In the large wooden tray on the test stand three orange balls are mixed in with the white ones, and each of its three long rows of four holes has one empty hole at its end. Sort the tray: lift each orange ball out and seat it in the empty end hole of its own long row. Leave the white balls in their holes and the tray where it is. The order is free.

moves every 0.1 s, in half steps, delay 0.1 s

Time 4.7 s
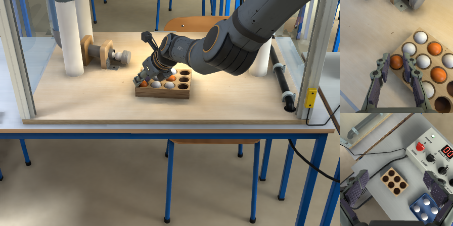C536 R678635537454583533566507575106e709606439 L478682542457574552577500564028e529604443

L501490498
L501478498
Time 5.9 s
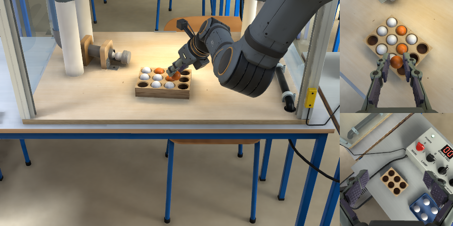C536 R678636537454583533566507575106e708606439 L506672539458576550577501564027e537610432

hold
hold
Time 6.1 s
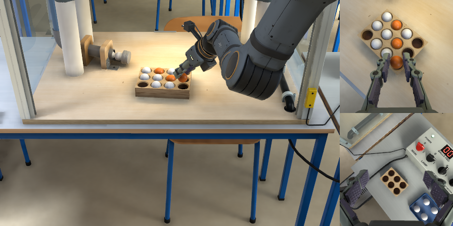C536 R678636537454583533566507575106e708606439 L510673539458576550577501564027e539611431

hold
hold
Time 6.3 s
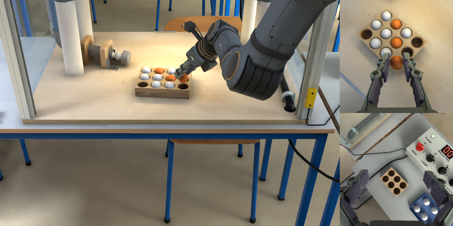C536 R678635537454583533566507575106e709606439 L510673539459576550577500564027e539612431

hold
L501496498
hold
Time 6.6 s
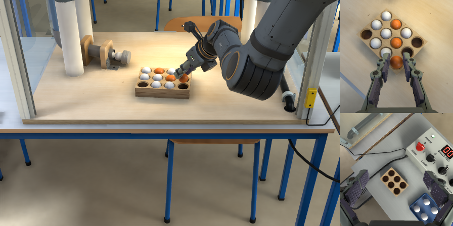C536 R678636537454583533566507575106e709606439 L510673539459576550577500564027e539612431

hold
hold
L499514497501498498500
